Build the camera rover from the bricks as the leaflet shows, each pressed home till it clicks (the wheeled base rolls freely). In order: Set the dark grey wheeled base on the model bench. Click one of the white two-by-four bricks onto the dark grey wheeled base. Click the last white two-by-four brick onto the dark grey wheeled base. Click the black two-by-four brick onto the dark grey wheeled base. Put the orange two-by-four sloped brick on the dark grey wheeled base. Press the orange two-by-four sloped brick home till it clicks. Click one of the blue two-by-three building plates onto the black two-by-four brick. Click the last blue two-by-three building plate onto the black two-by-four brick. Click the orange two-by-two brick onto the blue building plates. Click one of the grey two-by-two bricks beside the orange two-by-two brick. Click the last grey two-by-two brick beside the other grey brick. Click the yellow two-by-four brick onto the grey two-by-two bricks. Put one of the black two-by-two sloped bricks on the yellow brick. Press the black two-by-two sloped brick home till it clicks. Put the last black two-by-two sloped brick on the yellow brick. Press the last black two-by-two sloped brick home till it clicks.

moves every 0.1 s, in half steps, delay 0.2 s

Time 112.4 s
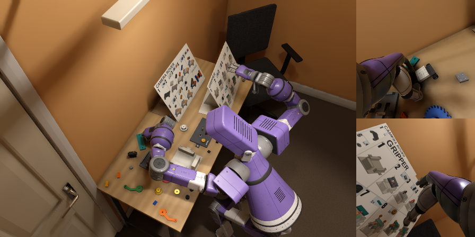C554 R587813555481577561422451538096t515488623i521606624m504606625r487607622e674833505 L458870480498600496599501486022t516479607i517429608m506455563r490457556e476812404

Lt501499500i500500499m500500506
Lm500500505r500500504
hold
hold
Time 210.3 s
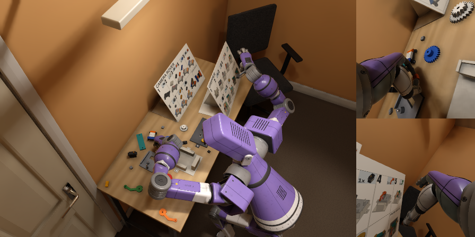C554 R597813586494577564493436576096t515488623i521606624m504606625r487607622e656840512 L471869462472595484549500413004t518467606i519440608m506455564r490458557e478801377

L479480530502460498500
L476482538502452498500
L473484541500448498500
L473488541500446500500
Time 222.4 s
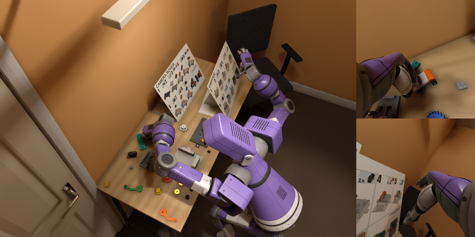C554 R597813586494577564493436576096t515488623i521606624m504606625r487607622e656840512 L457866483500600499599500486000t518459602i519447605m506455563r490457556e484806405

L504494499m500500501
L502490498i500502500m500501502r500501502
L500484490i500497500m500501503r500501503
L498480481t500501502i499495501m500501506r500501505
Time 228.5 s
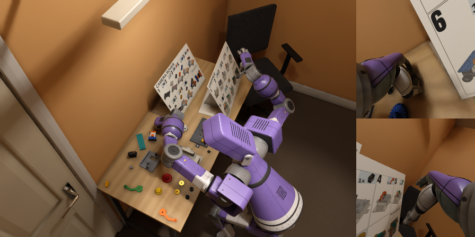C554 R597813586494577564493436576096t515488623i521606624m504606625r487607622e656840512 L474872502500600500595500468004t518467606i518440608m507456564r490458556e491810419

L498494500
hold
hold
L495488493500498500500
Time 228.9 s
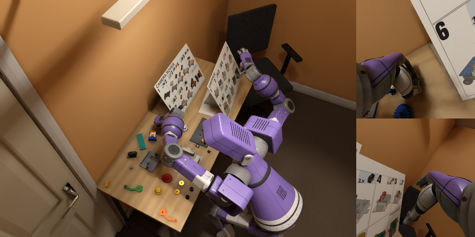C554 R597813586494577564493436576096t515488623i521606624m504606625r487607622e656840512 L474870502500600500595500468004t518467606i518440608m507456564r490458556e491808419

L487474485500494500500
L474468470500488500500
L464468456500482500500
L458474448500480500500e483482464
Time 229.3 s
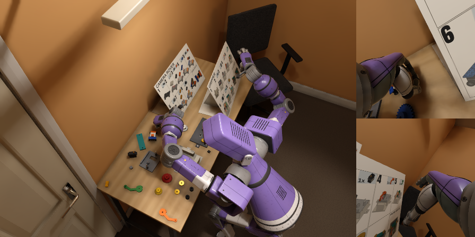C554 R597813586494577564493436576096t515488623i521606624m504606625r487607622e656840512 L472867500500600500595500470004t518467606i518440608m507456564r490458556e490806417

L458482448500480500500e485482464
L462494455500482500500
L474504468500488500500
L487508483498494500500
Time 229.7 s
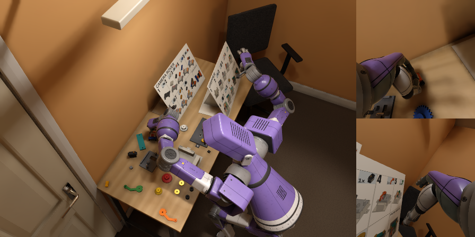C554 R597813586494577564493436576096t515488623i521606624m504606625r487607622e656840512 L464861490500600500599500483004t518467606i518440608m507456564r490458556e487803410

L495508493
hold
L500502500500500502500
Lt499492496i502510495m500499499r500499500
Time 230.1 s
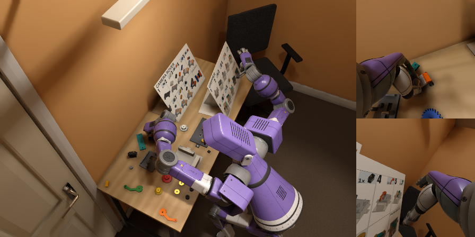C554 R597813586494577564493436576096t515488623i521606624m504606625r487607622e656840512 L460862485500600500599500489004t518467606i518440608m507456564r490458556e485803407

hold
hold
L500506508
L501510516
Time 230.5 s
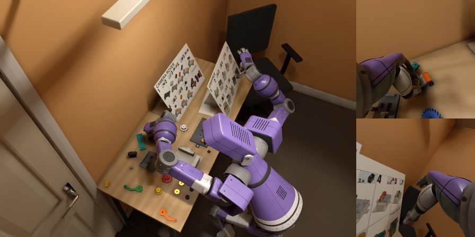C554 R597813586494577564493436576096t515488623i521606624m504606625r487607622e656840512 L460863485499600500599501489004t517467606i518440608m507455563r490457556e485803407

L501514513
L501514504
L500514500
L500510500
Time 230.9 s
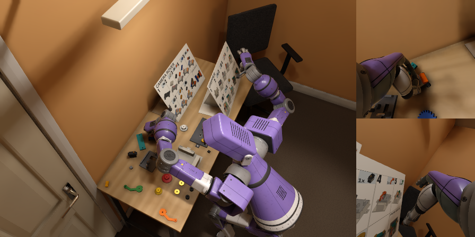C554 R597813586494577564493436576096t515488623i521606624m504606625r487607622e656840512 L460864488499600500599501489004t517467606i518440608m507455563r490457556e486805410

L500506500
hold
L500500500
hold
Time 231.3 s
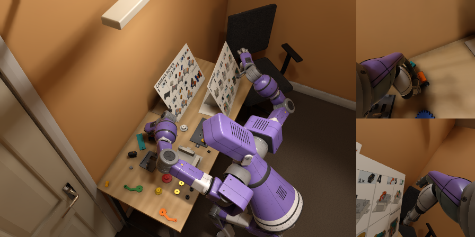C554 R597813586494577564493436576096t515488623i521606624m504606625r487607622e656840512 L460867488499600500599501489004t517467606i518440608m507455563r490457556e486806410

hold
L500500498502488502500
L501502496502480502500
L501504496500486502500
hold
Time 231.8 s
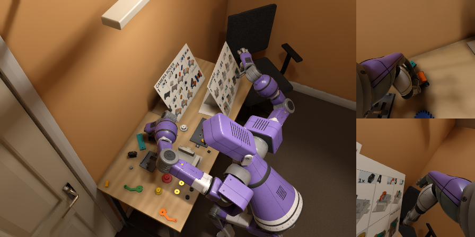C554 R597813586494577564493436576096t515488623i521606624m504606625r487607622e656840512 L460867487498600500600502495004t517467606i518440608m507455563r490457556e486806410

L500502500
hold
L500502500
L498502500
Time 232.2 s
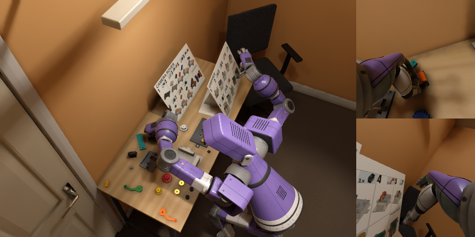C554 R597813586494577564493436576096t515488623i521606624m504606625r487607622e656840512 L460867487498600500600502499004t517467606i518440608m507455563r490457556e487806412

hold
hold
hold
hold
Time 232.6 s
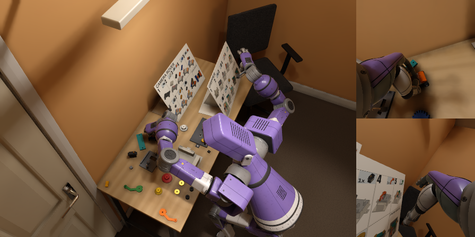C554 R598813586494577564493436576096t515488623i521606624m504606625r487607622e656840512 L460867487498600500600502499004t517467606i518440608m507455563r490457556e487807412

hold
hold
Lt502492497
Lt501496498i501505497
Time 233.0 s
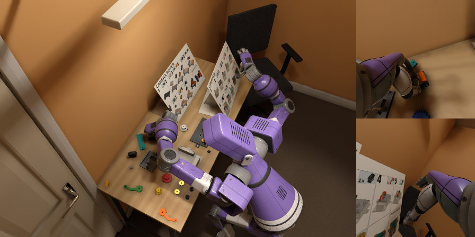C554 R598813586494577564493436576096t515488623i521606624m504606625r487607622e656840512 L460867487498600500600502499004t517467606i518440608m507455563r490457556e487807412

Lt499500500i500501500
Lt499501500i500499500
Lt500502500i500498500
Lt500503500i500497500
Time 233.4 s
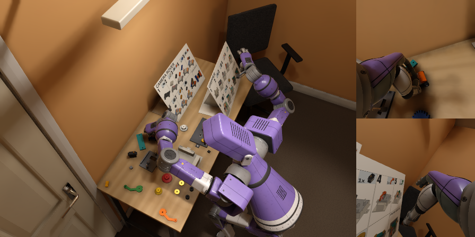C554 R598813586494577564493436576096t515488623i521606624m504606625r487607622e656840512 L460867487498600500600502499005t517467606i518440608m507455563r490457556e487807412

Lt500503500i500497500
Lt499504500i499496500
Li499496500
Lt500503500
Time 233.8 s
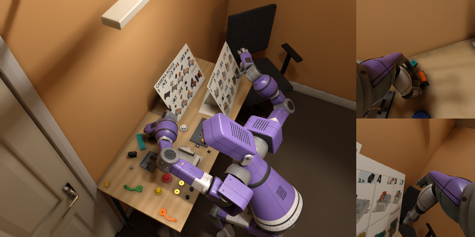C554 R597813586494577564493436576096t515488623i521606624m504606625r487607622e656840512 L460868487498600500600502499010t517471606i518437607m507455563r490457556e487807412

Lt501500500
Li500501500
Lt500499500
L500498500
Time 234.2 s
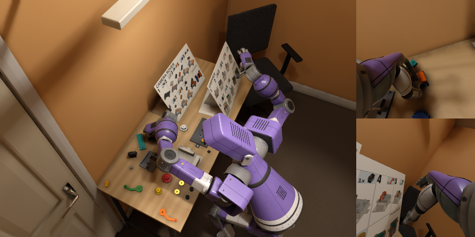C554 R597813586494577564493436576096t515488623i521606624m504606625r487607622e656840512 L460868487498600500600502499014t517473606i517434607m507455563r490457556e487807412

L500494500
L500488500t500499500i500499500m500501503r500501502
L500484500m500501506r500502506
L500486498m500500506r500503507
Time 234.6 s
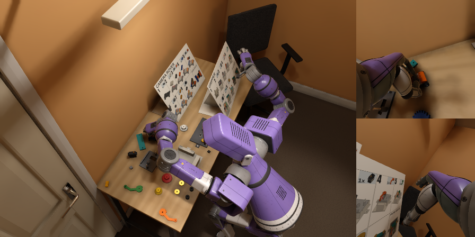C554 R597813586494577564493436576096t515488623i521606624m504606625r487607622e656840512 L460867487498600500600502499013t517472606i518435607m507455563r490457556e487806412

L499490494m500500506r500502506e499488496
L499494494m500501505r500501504
L499496496m500501504
L500500498
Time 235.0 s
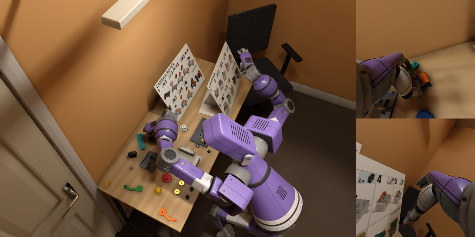C554 R597813586494577564493436576096t515488623i521606624m504606625r487607622e656840512 L460864486498600500600502499012t517471606i518434607m507456571r490460564e487805411

Lr500500501
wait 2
Lt501495500i501505500
L500502502500502498500
L500502502500504498500i500505500
L498502502500504498500i500505500
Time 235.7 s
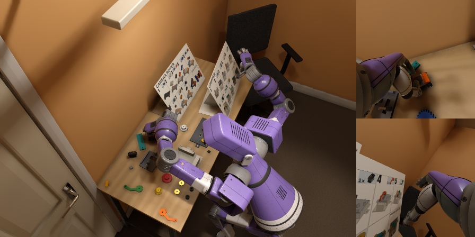C554 R597813586494577564493436576096t515488623i521606624m504606625r487607622e656840512 L460864486498600500600502499010t517470606i518435607m507457574r490460566e486804410

hold
L500502502500504498500t500499500
Lt500497500
L500502502500504500500
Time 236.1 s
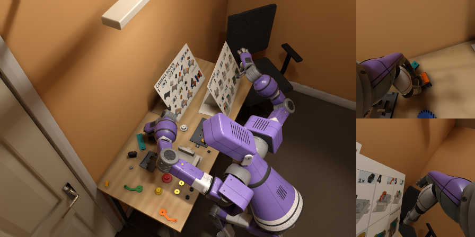C554 R597813586494577564493436576096t515488623i521606624m504606625r487607622e656840512 L460864486499600500600501496002t518466606i518442608m507457574r490460566e486804410

L500506502t500497498i501505498r500500499
L500510500t499500500i500501500r500499500
L500514500t500498499i500503499
L500520500t501494497i501506497m500500497r500500497
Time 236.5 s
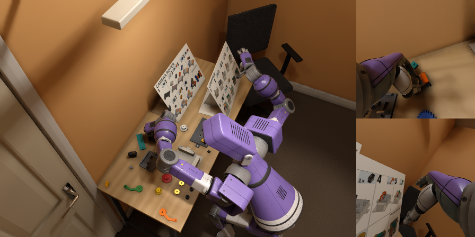C554 R597813586494577564493436576096t515488623i521606624m504606625r487607622e656840512 L460865487500600500600500493000t518463606i519444607m507457574r490460566e486805410

L500526500t501492497i501508497r500500497
L502530498498500498500t501494498i501506498m500500497r500500497
L504528499500500498500m500500497r500500497
L504528499502500498500t501498501i501505500m500500497
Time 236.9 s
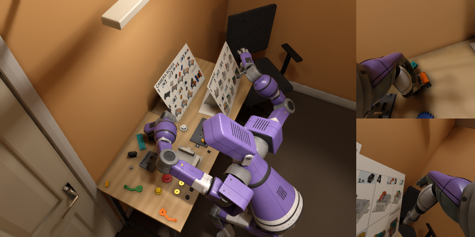C554 R598813586494576564493436576096t515488623i521606624m504606625r487607622e656840512 L459866487499600501600501494000t518459602i519446604m507457571r490460563e486806410

L504528499502502498500t500498501m500500497r500500497
L504528499500502498500m500500497r500499497
L506528499490500498500m500500497
L506526501480500498500
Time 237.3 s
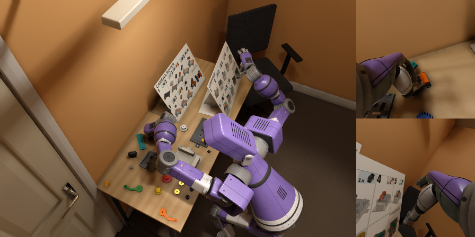C554 R598813586494576564493436576096t515488623i521606624m504606625r487607622e656840512 L459866487499600504600501494000t518458601i520446604m507456568r490459560e485806408

L506526501482502498500m500499498r500499498
hold
hold
hold
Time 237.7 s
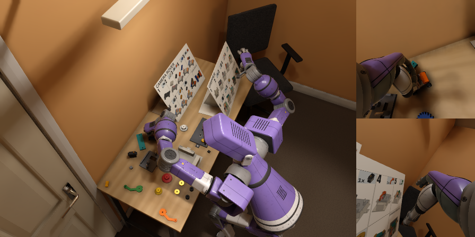C554 R598813586494577564493436576096t515488623i521606624m504606625r487607622e656840512 L459866487500600496600500494000t519458601i520447604m507456564r490458557e487806412

Lt500499501i500504500m500499499r500499499
hold
hold
L506518499504500499500
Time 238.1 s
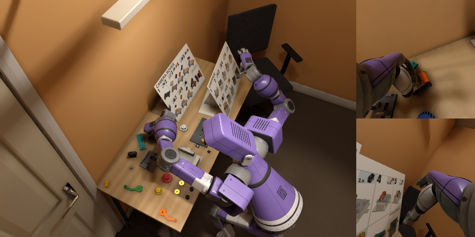C554 R598813586494576564493436576096t515488623i521606624m504606625r487607622e656840512 L459866487499600495600500494000t518458601i520447604m507455563r490457556e487806412

L505510497509500498500t500498501i500505500
L504504499506502499500e495490485
L506498499e499490494
L506494501500500500500t500499501i500504500
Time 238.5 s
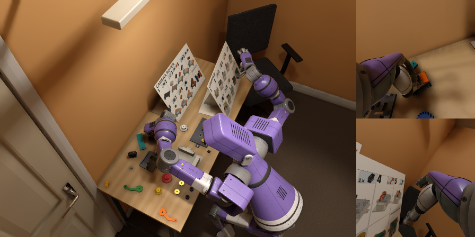C554 R597813586494577564493436576096t515488623i521606624m504606625r487607622e656840512 L459866487500600499600500494000t518458602i519447604m507454563r490457555e486806410

L502490498t499504504i499496503m499502511r500503511
L498484489i499495502
L498480481t500503502
L499486484
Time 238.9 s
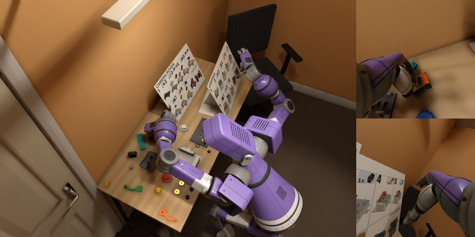C554 R598813586494577564493436576096t515488623i521606624m504606625r487607622e656840512 L460865487500600500600500493000t518460604i519447607m507456565r490458558e486805410

L501494488m500500501
L499500494
hold
hold
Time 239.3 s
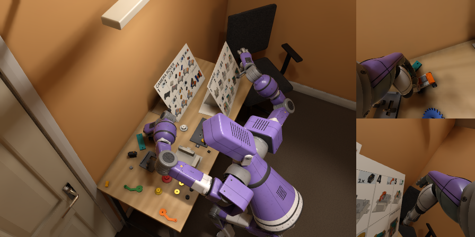C554 R597813586494577564493436576096t515488623i521606624m504606625r487607622e656840512 L460862483500600500600500493000t518463606i518443608m506457573r490460566e485803406

hold
hold
L497480495500502500500t500506501i499495500
L491462486502506502500t500510501i499491500
L479452463510514510500
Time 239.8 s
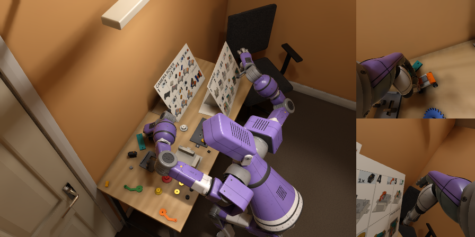C554 R597813586494577564493436576096t515488623i521606624m504606625r487607622e656840512 L459862483500600500600500493000t518463606i518442608m506457574r490460566e484803406

L466454438516524520500t500504500e474474390
L455466413517534526500t500501499e475486360
L448482399511540527500e483502341
L444498396500540518500e494520354
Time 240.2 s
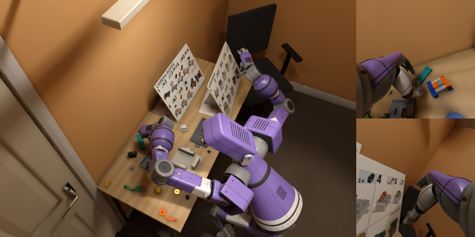C554 R597813586494577564493436576096t515488623i521606624m504606625r487607622e656840512 L453852473490599509597512480012t518472607i517434608m506457574r490460566e481798392

L440508397492540510500e508520367
L436524396484542499500e515520391
L439534403479540485500
L442544416480534477500
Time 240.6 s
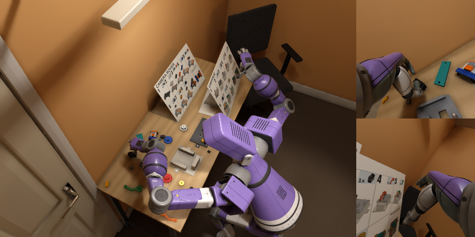C554 R597814586494577564493436576096t515488623i521606624m504606625r487607622e656840512 L440852451482597513585522451012t518472606i517434608m506457574r490460566e479801361

L455550433483528476500
L469552453489522483500
L483546474495512493500
L492532490
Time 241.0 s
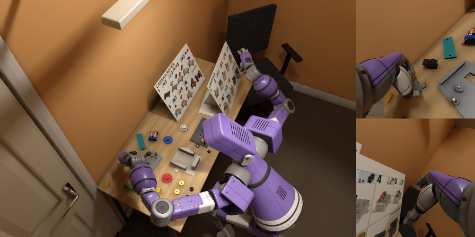C554 R597813586494577564493436576096t515488623i521606624m504606625r487607622e656840512 L429862434499600502572502431012t518472606i517434608m506457574r490460566e481805349

L498516498498502500500
L500506500
L500502500
hold
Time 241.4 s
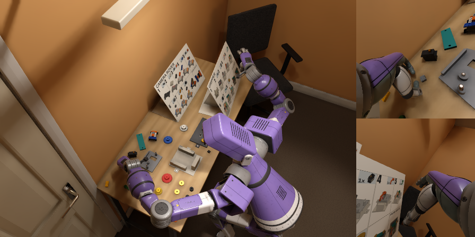C554 R597813586494577564493436576096t515488623i521606624m504606625r487607622e656840512 L428868432501600500569500428012t518472606i517434608m506457574r490460566e480809349

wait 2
L506514509
L513526517e495502513
L511528515e496502511
L505522505e499502504
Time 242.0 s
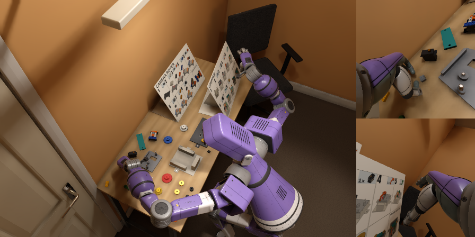C554 R597813586494577564493436576096t515488623i521606624m504606625r487607622e656840512 L428869432500600500569500428012t518472606i517434608m506457574r490460566e480809349

L500516498
L500510500
L500506500
hold
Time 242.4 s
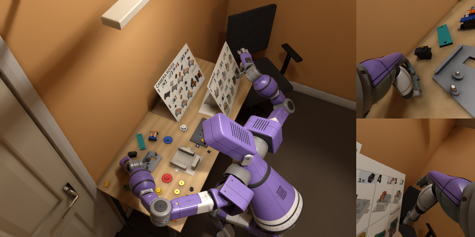C554 R597813586494577564493436576096t515488623i521606624m504606625r487607622e656840512 L430874434500600500569500428012t518472606i517434608m506457574r490460566e479810351

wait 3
Lt500495500i500505500
hold
hold
Li501504501
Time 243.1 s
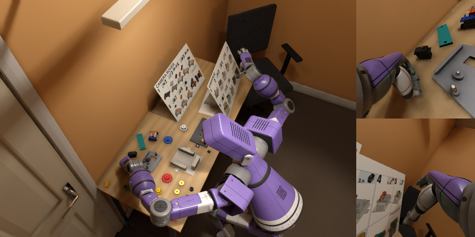C554 R598813586494577564493436576096t515488623i521606624m504606625r487607622e656840512 L430874434500600500569500428010t518471606i517435607m506457574r490460566e479810351

Lt500499500i501504501
Lt500502500i500501500
Lt500498498i500503498m500500498r500500498
Lt501493496i501506496m500500497r500500497
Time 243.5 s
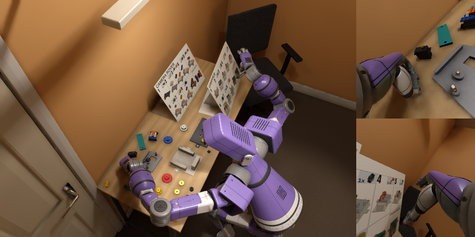C554 R598813586494577564493436576096t515488623i521606624m504606625r487607622e656840512 L430874434500600500569500428005t518468607i518439608m506457574r490460566e479810351

Lt501492496i501507497m500500497r500500497
Lt501491497i501508497m500500497r500500497
Lm500500497r500500497
Li502509496m500500497r500500497
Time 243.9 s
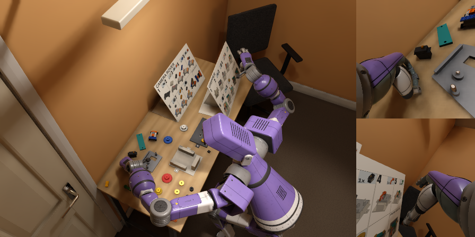C554 R597813586494577564493436576096t515488623i521606624m504606625r487607622e656840512 L430874434500600500569500428004t518467605i518440607m506457571r490460563e479810351

Lm500500497r500500497
hold
L500500500m500500497r500499497
L500498500
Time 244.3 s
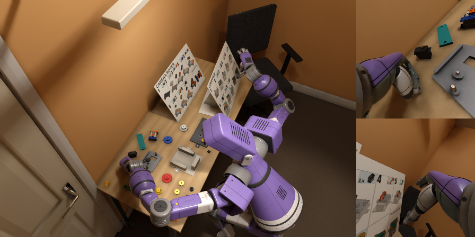C554 R597813586494577564493436576096t515488623i521606624m504606625r487607622e656840512 L430874434500600500569500428003t518467606i519440607m506457567r490460560e479810351

L500490500
L500482500m500499498r500499499
L500480500
L500482500
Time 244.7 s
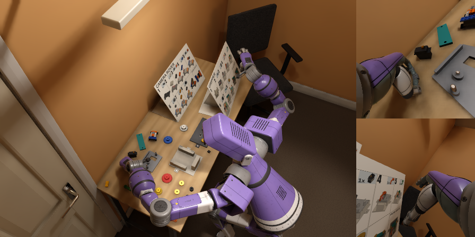C554 R597813586494577564493436576096t515488623i521606624m504606625r487607622e656840512 L430874434500600500569500428003t518467606i519440608m506457564r490459557e479810351

L498486500
hold
L500498500
hold
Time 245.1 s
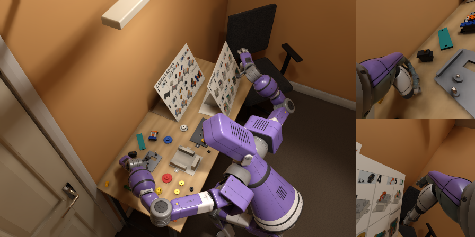C554 R597813586494577564493436576096t515488623i521606624m504606625r487607622e656840512 L430870434500600500569500428004t518467606i519440608m506456563r490458556e480809350

hold
L502482502
L505460507502498502500
L514440521506492511500
L525432536510486519500e506470499
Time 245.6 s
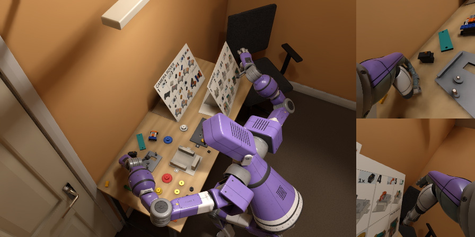C554 R597813586494577564493436576096t515488623i521606624m504606625r487607622e656840512 L430867434500600500569500428004t518467606i519440608m506456563r490458556e480808350

L538436553519478527500e505470505
L547444569524474530500
L554454583528470522500
L556466592528466512500
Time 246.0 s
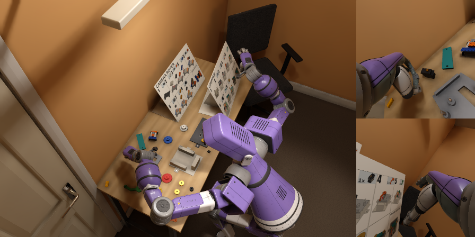C554 R597813586494577564493436576096t515488623i521606624m504606625r487607622e656840512 L436853443484598510577519439004t518467606i519440608m506456563r490458556e481803350

L559482598519464496500e485480607
L556494600508464483500e493476627
L551508599496466472500e505480640
L544528589484468468500e517492643
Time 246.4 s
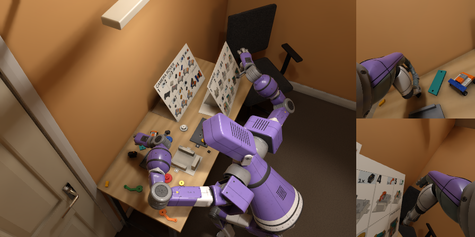C554 R597813586494576564493436576096t515488623i521606624m504606625r487607622e656840512 L448847464476595520588530463004t518467606i519440608m506456563r490458556e478800366

L537540575480474471500e523508632
L530552560478480477500e526520610
L521556537484486486500e519526574
L511546517e507522532
